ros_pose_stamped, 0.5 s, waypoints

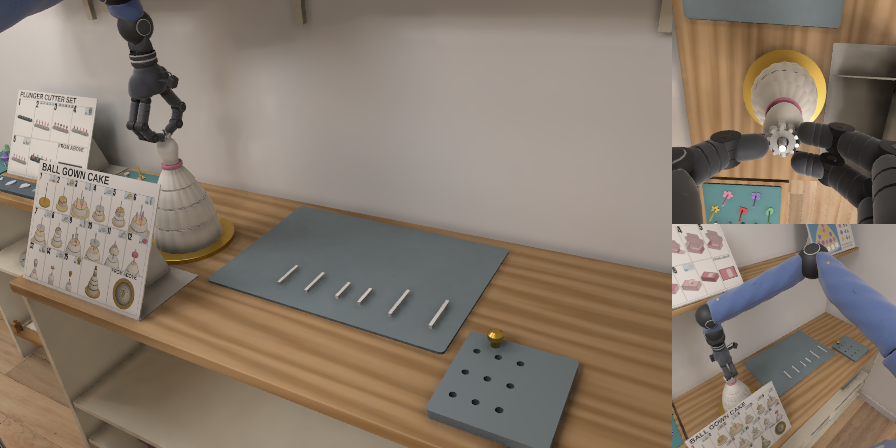R 795 15 295, 1 1 -100, -100 1 -1, 22, tips 0 -25 159, 15 21 160, -15 18 160. Base. Camera -150 -1113 788, 72 49 -49, 52 -85 -10
pose: {position: {x: 0.7951, y: 0.0151, z: 0.2950}, orientation: {x: -0.705, y: 0.709, z: 0.000, w: 0.005}}
gripper: {position: 0.0221}
thumb: {thumb_x: 0.0000, thumb_y: -0.0253, thumb_z: 0.1588}
index: {index_x: 0.0152, index_y: 0.0209, index_z: 0.1599}
middle: {middle_x: -0.0152, middle_y: 0.0177, middle_z: 0.1600}
base: {forward: 0.0000, left: 0.0000, turn_left: 0.000}

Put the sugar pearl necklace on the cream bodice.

pose: {position: {x: 0.7952, y: 0.0154, z: 0.2946}, orientation: {x: -0.705, y: 0.709, z: 0.000, w: 0.005}}
gripper: {position: 0.0308}
thumb: {thumb_x: 0.0000, thumb_y: -0.0300, thumb_z: 0.1585}
index: {index_x: 0.0152, index_y: 0.0261, index_z: 0.1599}
middle: {middle_x: -0.0152, middle_y: 0.0224, middle_z: 0.1600}
